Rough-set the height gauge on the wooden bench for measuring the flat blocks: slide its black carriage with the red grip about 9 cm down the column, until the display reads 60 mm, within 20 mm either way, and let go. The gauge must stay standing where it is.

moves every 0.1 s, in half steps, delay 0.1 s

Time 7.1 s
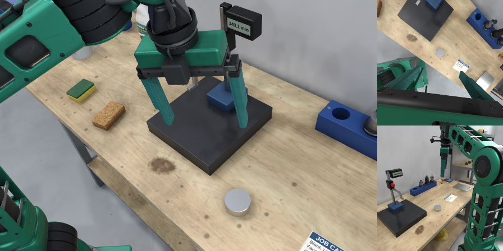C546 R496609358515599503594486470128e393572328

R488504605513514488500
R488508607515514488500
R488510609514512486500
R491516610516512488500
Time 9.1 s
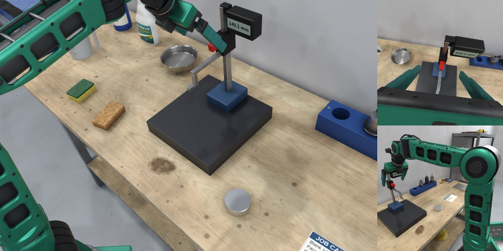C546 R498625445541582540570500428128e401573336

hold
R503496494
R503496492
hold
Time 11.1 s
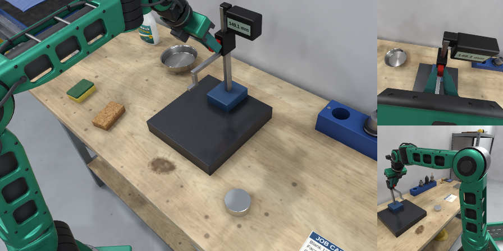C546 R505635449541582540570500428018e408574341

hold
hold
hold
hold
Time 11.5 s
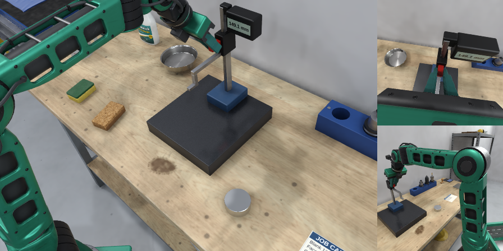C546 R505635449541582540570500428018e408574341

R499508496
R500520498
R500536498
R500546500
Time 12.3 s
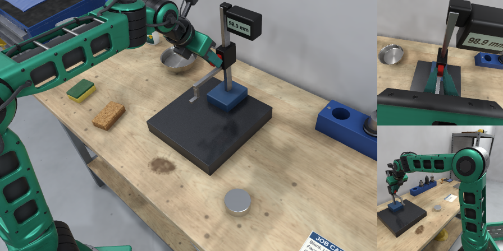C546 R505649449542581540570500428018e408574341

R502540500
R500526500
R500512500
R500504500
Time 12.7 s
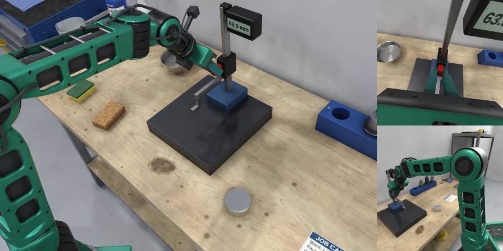C546 R505657449542581541570500428018e410574342

hold
hold
R500498498500500500500
hold
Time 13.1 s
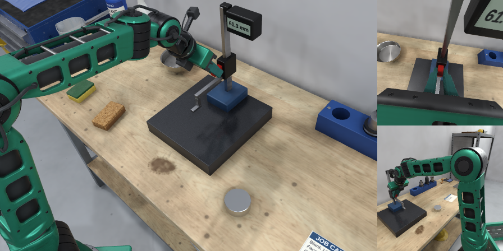C546 R505657449542581540570500428018e410574342

hold
hold
hold
hold
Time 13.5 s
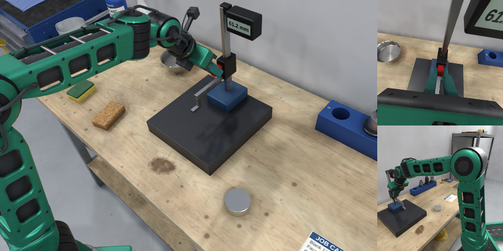C546 R505657449542581540570500428018e410574342

hold
hold
R500498498500500500518
hold
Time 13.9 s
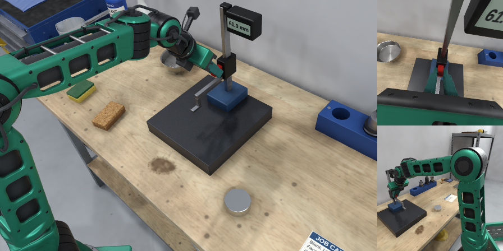C546 R505657449542581540570500428018e410574342

hold
hold
R499498496500500500540
R497490492500500500540
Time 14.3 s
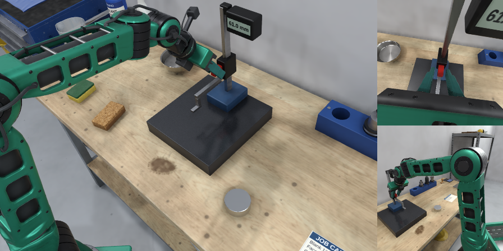C546 R505657449542581540570500428051e410574342

R494478487500500502540
R487456482500500502540
R478436475500500500523
R470422472
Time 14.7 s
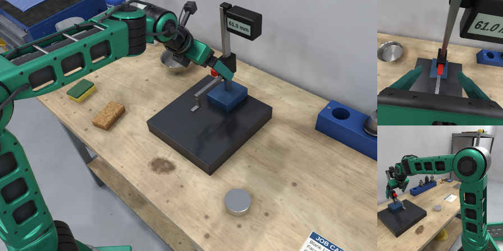C546 R503651447541582540570500428128e407574341

R470418474
R475418477
R481416478
R487424480
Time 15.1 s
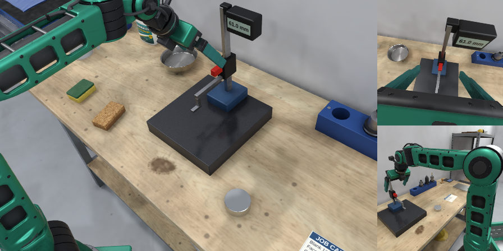C546 R497634442542582540570500428128e399573335

R492438483
R496462488
hold
hold
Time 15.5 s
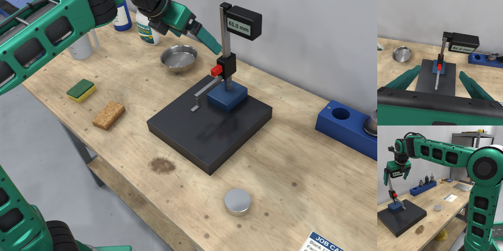C546 R495622439541582540570500428128e396572333

hold
hold
hold
R500498498
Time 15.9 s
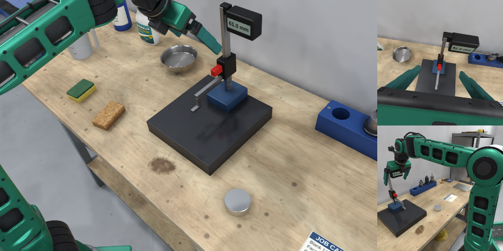C546 R495622439541582540570500428128e396572333

hold
hold
hold
hold
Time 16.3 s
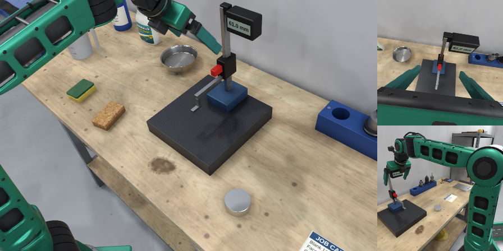C546 R495622440541582540570500428128e396572333

hold
hold
hold
hold
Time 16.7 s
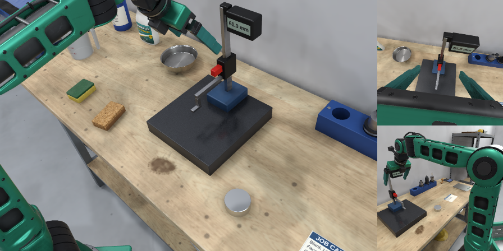C546 R495622440541582540570500428128e396572333

hold
hold
hold
hold
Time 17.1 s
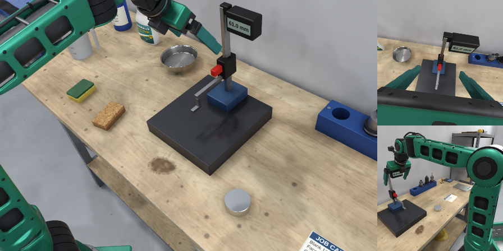C546 R495622440541582540570500428128e396572333

hold
hold
hold
hold
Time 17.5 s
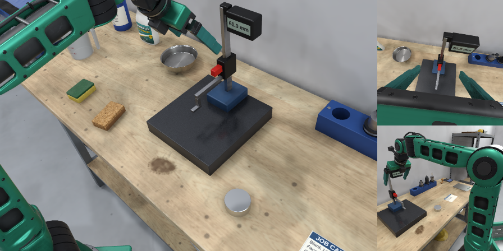C546 R495622440541582540570500428128e396572333

done
